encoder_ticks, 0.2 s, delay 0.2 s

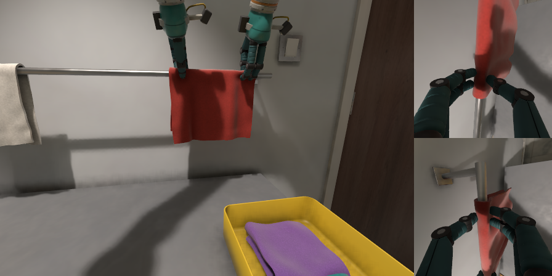R joints 105 51 -73 63 80 -74 -144, 703 -218 1149, 56 0 -83, -83 1 -56, 18, tips 0 -17 146, 12 18 146, -12 19 147. L joints 114 19 -76 39 -97 70 -135, 698 -36 1149, 56 -13 -82, -83 -4 -56, 18, tips 0 14 144, 12 -19 147, -12 -23 145. Torso joints 480. Base. Head -10 14. Camera 200 -16 1086, 96 -17 -24, -18 -98 0
3242,2631,1218,2760,2961,1210,415,18,0,-17,146,12,18,146,-12,19,147,3347,2268,1188,2486,948,2846,518,18,0,14,144,12,-19,147,-12,-23,145,480,0,0,2048,1933,2208

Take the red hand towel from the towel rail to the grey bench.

3245,2635,1220,2768,2961,1204,418,0,0,-6,142,12,10,144,-12,10,144,3350,2277,1189,2502,948,2851,525,4,0,6,141,12,-9,144,-12,-21,145,480,0,0,2048,1933,2209
